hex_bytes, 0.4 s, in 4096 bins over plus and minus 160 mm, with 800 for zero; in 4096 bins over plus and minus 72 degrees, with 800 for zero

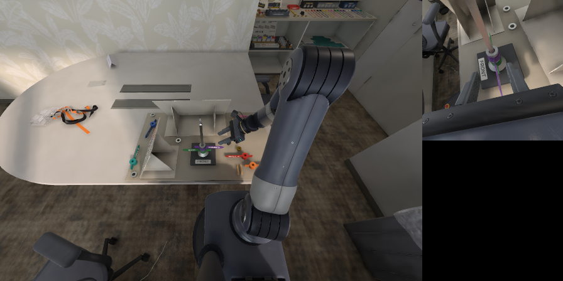R 50 590 411, -76 65 -1, -1 1 100, 48. Base. Head 0 56. Camera 778, 0 83 56, 100 0 0

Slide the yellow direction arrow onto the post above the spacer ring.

7F48027EF8008008008FC7F5317800800800
